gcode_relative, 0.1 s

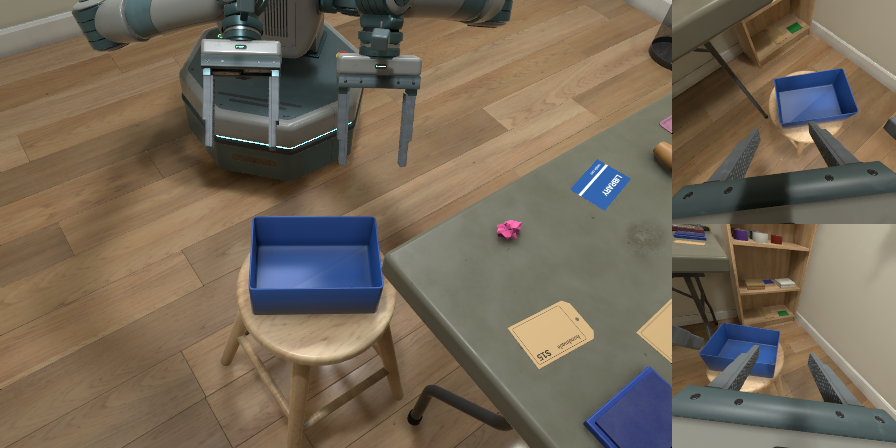R 756 146 663, 83 19 -53, 23 -97 0, 90. L 724 363 646, 49 11 -86, 22 -98 1, 90. Camera 1371 378 1295, -61 -6 -79, -18 98 6

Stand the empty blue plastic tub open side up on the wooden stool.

T2 G91 G1 X0.0 Y-0.5 Z-0.3
